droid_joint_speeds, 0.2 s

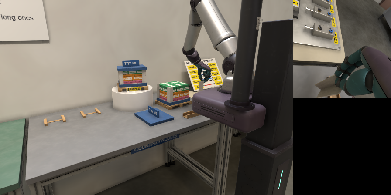R joints 2 39 -22 95 -27 58 117, 465 -255 1012, 2 0 -100, -51 -86 -1, 0, tips 15 40 124, 23 55 125, 6 53 125, -10 43 56, -22 42 51. Torso joints 758. Base. Camera -390 695 1275, 82 -48 -29, -51 -86 -3

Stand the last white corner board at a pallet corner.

[0.01, -0.04, 0.06, 0.05, -0.22, -0.37, -0.37, 1.00, 0.000, 0.000, 0.000, 0.000, 0.000, 0.000, 0.000, 0.000, 0.000, 0.000, 0.000, 0.000, 0.000, 0.000, 0.000, 0.000, 0.000, 0.000, 0.00]
